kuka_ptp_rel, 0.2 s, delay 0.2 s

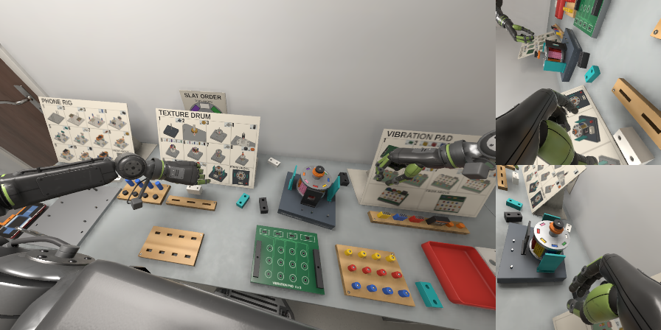R joints 77 67 -75 87 110 -65 -36, 501 -319 194, -7 6 -100, 61 80 0, 9, tips 16 35 125, 23 59 126, 6 58 125, -10 40 66, -21 39 60. L joints 15 87 -38 121 101 -25 -83, 409 296 111, 58 3 -81, -7 100 0, 49, tips 15 -3 124, 15 -91 126, 6 -43 74, -10 -40 66, -21 -39 60. Torso joints 442. Base. Camera 98 19 609, 64 16 -75, 25 -97 0

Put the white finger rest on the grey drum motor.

R: GRIP(8.6)
L: PTP_REL {A1 -1.26, A2 -0.47, A3 -0.91, A4 -2.04, A5 4.28, A6 1.40, A7 -6.02}
L: GRIP(49.7)
